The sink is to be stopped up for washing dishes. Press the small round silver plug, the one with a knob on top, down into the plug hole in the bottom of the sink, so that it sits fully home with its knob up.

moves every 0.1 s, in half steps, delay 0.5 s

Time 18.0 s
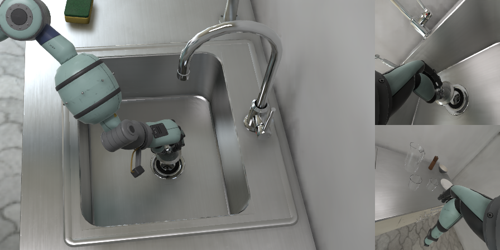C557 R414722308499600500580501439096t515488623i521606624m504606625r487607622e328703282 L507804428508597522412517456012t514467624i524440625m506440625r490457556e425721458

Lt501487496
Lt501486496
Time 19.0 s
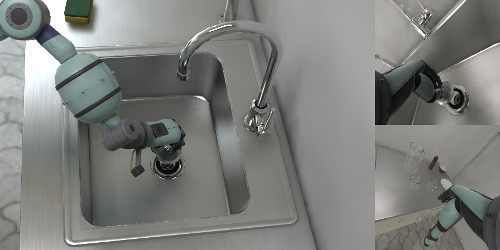C557 R414722308499600500580501439096t515488623i521606624m504606625r487607622e328703282 L507803428508597521412517456012t514467624i524439625m506439625r490457556e424721458

L496524502i499505498m500504498
L498516502
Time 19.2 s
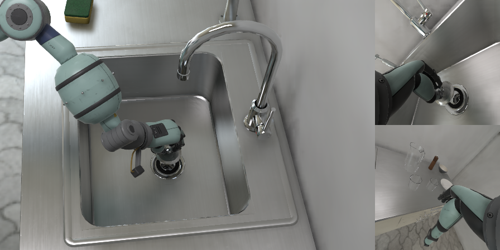C557 R414722308499600500580501439096t515488623i521606624m504606625r487607622e328703282 L507805428508597521412517456012t514467624i524439625m506439625r490457556e425721458

L498514504
L496514504
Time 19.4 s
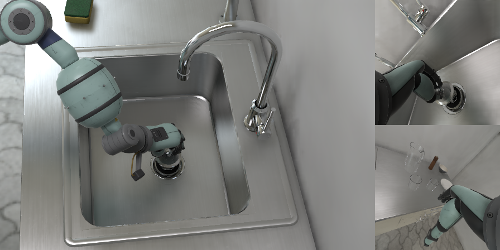C557 R414722308499600500580501439096t515488623i521606624m504606625r487607622e328703282 L508810428507597521412517456012t514467624i524440625m506440625r490457556e426724456

L496516504t502489497m500505498
L496516502t502488496i498507498m500507497
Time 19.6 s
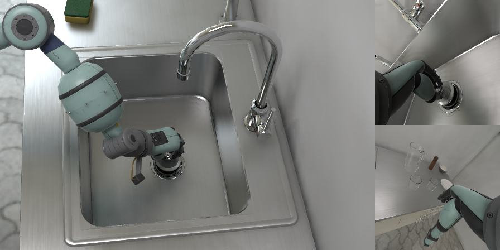C557 R414722308499600500580501439096t515488623i521606624m504606625r487607622e328703282 L508813428508597521412517456013t514467624i524440625m506440625r490457556e427724455

L496516504t503485495i498509497m500509496
L496512504t503482494i498510497m500511496
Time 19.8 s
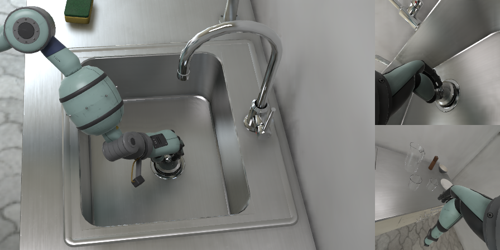C557 R414722308499600500580501439096t515488623i521606624m504606625r487607622e328703282 L508815428508597521412517456013t514467624i524440625m506440625r490457556e428726454

L496510504t504481493i498511496m500512495
L498502504t504480493
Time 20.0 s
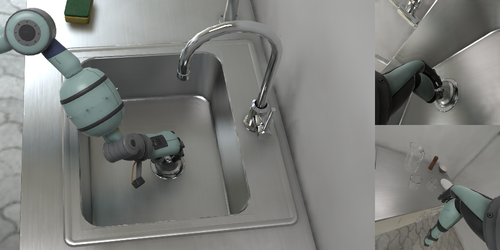C557 R414722308499600500580501439096t515488623i521606624m504606625r487607622e328703282 L508817428508597521412517456012t514466624i524439625m506439625r490457556e428727453

L498494504t504481493
L496492504
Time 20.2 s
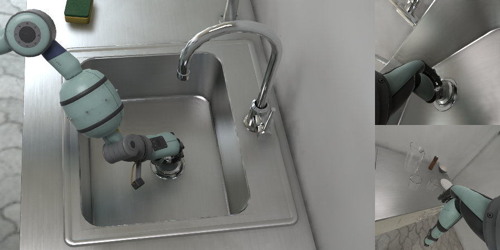C557 R413722308499600500580501439096t515488623i521606624m504606625r487607622e328703282 L508818428508597521412517456012t514466624i524439625m506439625r490457556e428727453

Lt503484495i498509497m499509496
Lt502488496i498507498m499507497
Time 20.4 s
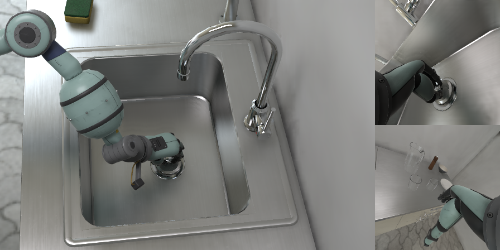C557 R413722308499600500580501439096t515488623i521606624m504606625r487607622e328703282 L508818427508597521412517456012t514466623i524439625m506438625r490457556e428727453

hold
Lt502491498i499505499m500505498
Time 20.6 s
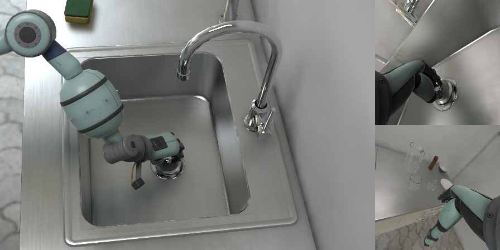C557 R414722308499600500580501439096t515488623i521606624m504606625r487607622e328703282 L508818428508597521412517456012t514466624i524440625m507439625r490457556e428727453

L498496502t500497499i500502499m500502499
L498494502t499500500i500500499m501500500
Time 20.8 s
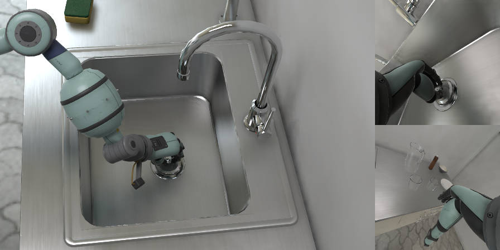C557 R414722308499600500580501439096t515488623i521606624m504606625r487607622e328703282 L508817428508597521412517456012t515466624i524440625m507439625r490457556e428726454

L498492502t500500499i500499500m500499500
Lt500500499i500499500m500499500
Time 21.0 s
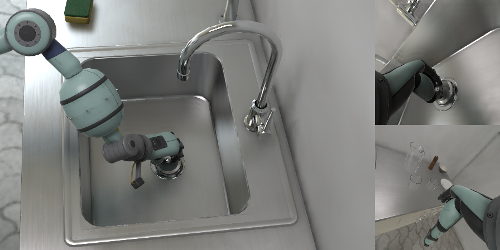C557 R414722308499600500580501439096t515488623i521606624m504606625r487607622e328703282 L508817428508597521412517456012t515466624i524439625m506439625r490457556e428726454

L496492504t501500500i500499500m500499500
L496486504t500503500i500497500m500497500
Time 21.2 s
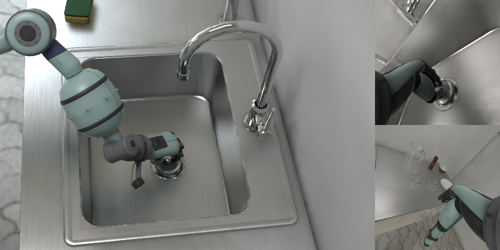C557 R414722308499600500580501439096t515488623i521606624m504606625r487607622e328703282 L508817428508597521412517456013t515467624i524439625m506439625r490457556e428726454

L496474504t500507501i500493500m500493500r500501503
L496458502t500510500i500490500m500490500r500501505
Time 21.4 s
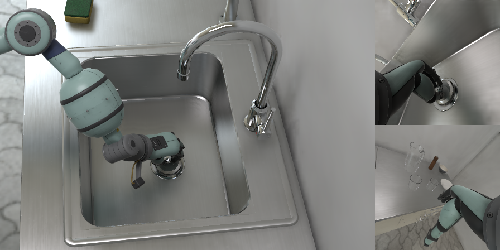C557 R414722308499600500580501439096t515488623i521606624m504606625r487607622e328703282 L508817428508597521412517456015t514469624i524438625m507438625r490457556e428726454

L494436501t500511500i500489500m500489500r500501505
L492418503t500512500i500489500m500489500r500501506
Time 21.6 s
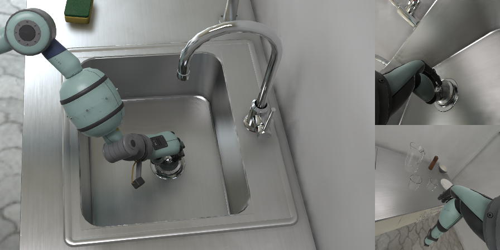C557 R414722308499600500580501439096t515488623i521606624m504606625r487607622e328703282 L508816428508597521412517456016t514469623i524437625m506438625r490457556e428726454

L486408503t500512500i500489500m500489500r500501505
L480404500t500512500i499488500m500489500r500501504
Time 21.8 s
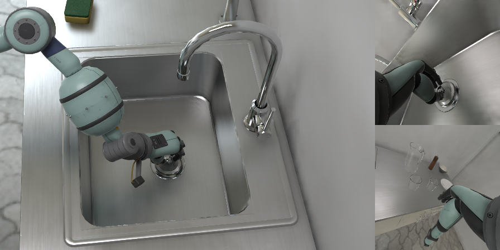C557 R414722308499600500580501439096t515488623i521606624m504606625r487607622e328703282 L508814428508597521412517456021t515471624i524435625m506435625r490458556e427725455

L474404497t501509500m500491500
L468408499r500500501
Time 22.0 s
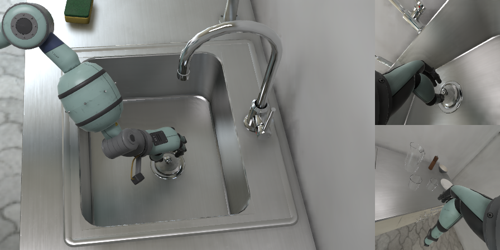C557 R414722308499600500580501439096t515488623i521606624m504606625r487607622e328703282 L507807427508597521412517456035t515478624i524427625m506428625r490458560e425722457

L462418498
L462432498t500501500
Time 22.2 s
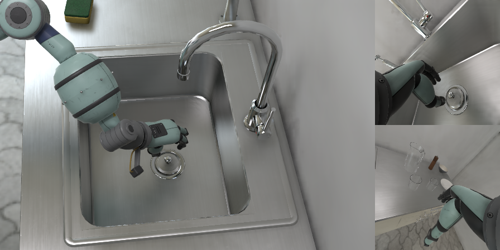C557 R414722308499600500580501439096t515488623i521606624m504606625r487607622e328703282 L506797427508597521412517456049t514485624i524421625m506421626r490459564e423718460

L466446499
L470460499e496476482
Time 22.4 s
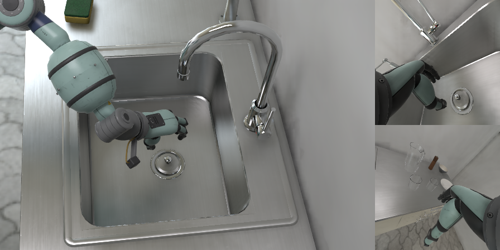C557 R414722308499600500580501439096t515488623i521606624m504606625r487607622e328703282 L504790427508597521412517456060t514491624i524415625m506416625r490460565e421716462

L482480502
L492492503
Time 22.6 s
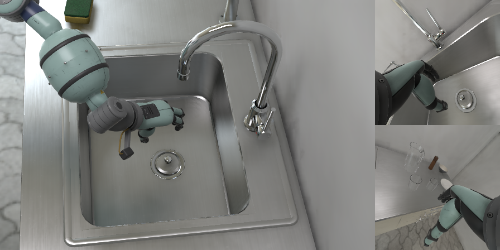C557 R414722308499600500580501439096t515488623i521606624m504606625r487607622e328703282 L501780427508597521412517456066t515494624i523412625m506412625r490460566e418713465

hold
hold
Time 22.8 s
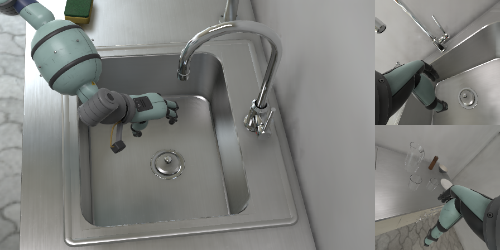C557 R414722308499600500580501439096t515488623i521606624m504606625r487607622e328703282 L497773426508597521412517456067t515494624i523412625m506412625r490460566e415710467

hold
hold
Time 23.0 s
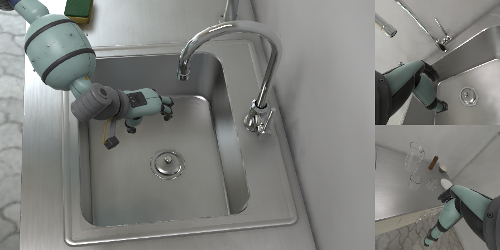C557 R414722308499600500580501439096t515488623i521606624m504606625r487607622e328703283 L494769426508597521412517456067t515495624i523412625m506412625r490460566e413707469

hold
hold
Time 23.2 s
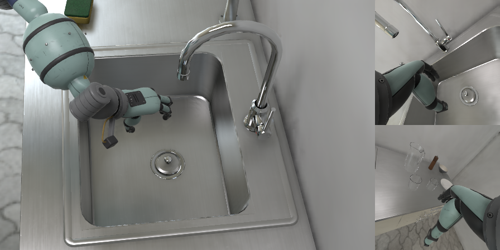C557 R414722308499600500580501439096t515488623i521606624m504606625r487607622e328703282 L494769426508597521412517456067t515495624i523412625m506412625r490460566e413707469

hold
hold
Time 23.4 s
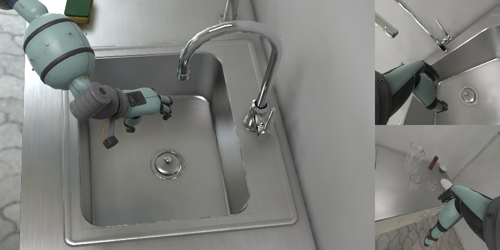C557 R414722308499600500580501439096t515488623i521606624m504606625r487607622e328703282 L494769426508597522412517456067t515495624i523412625m506412625r490460566e413707469

hold
hold
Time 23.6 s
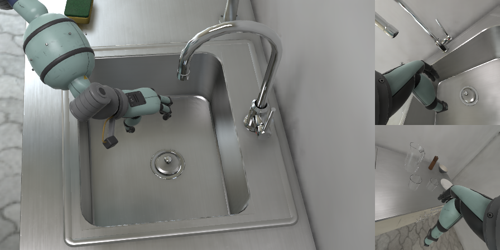C557 R414722308499600500580501439096t515488623i521606624m504606625r487607622e328703282 L494769426508597522412517456067t515495624i523412625m506412625r490460566e413707468

hold
hold
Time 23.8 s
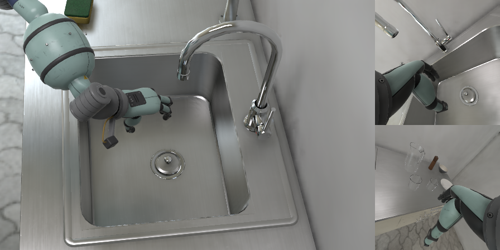C557 R414722308499600500580501439096t515488623i521606624m504606625r487607622e328703282 L494769426508597522412517456067t515495624i523412625m506412625r490460566e413707468

hold
hold
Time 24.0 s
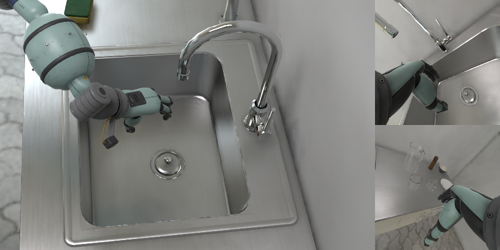C557 R414722308499600500580501439096t515488623i521606624m504606625r487607622e328703282 L494769426508597522412517456067t515495624i523412625m506412625r490460566e413707468

done
